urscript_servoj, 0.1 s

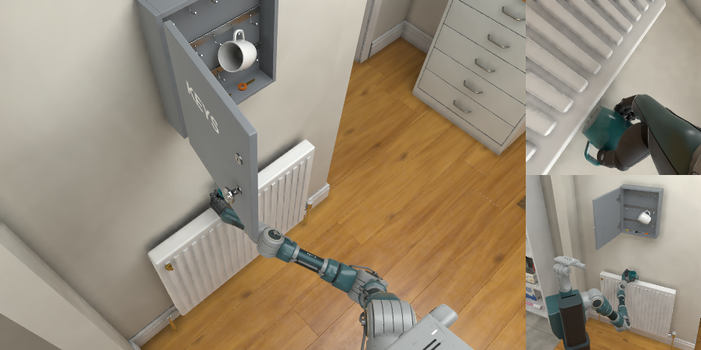R joints -7 30 25 97 -33 -25 -28, 489 -622 796, 22 -98 0, 98 22 1, 63, tips 16 10 124, 21 88 125, 4 88 125, -12 88 121, -28 103 103. Torso joints 550. Camera 329 124 2089, 4 -54 -84, -100 -7 0
servoj([-0.1141, 0.5321, 0.4349, 1.6893, -0.5809, -0.4394, -0.4892])
rq_move(88)
set_thumb([0.016, 0.010, 0.124])
set_index([0.021, 0.088, 0.125])
set_middle([0.004, 0.088, 0.125])
set_ring([-0.012, 0.088, 0.121])
set_little([-0.028, 0.103, 0.103])
set_torso([0.550])

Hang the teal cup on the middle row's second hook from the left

servoj([-0.1395, 0.6142, 0.4235, 1.7634, -0.4807, -0.5347, -0.5145])
rq_move(127)
set_thumb([0.016, 0.031, 0.122])
set_index([0.021, 0.075, 0.125])
set_middle([0.004, 0.082, 0.124])
set_ring([-0.013, 0.084, 0.121])
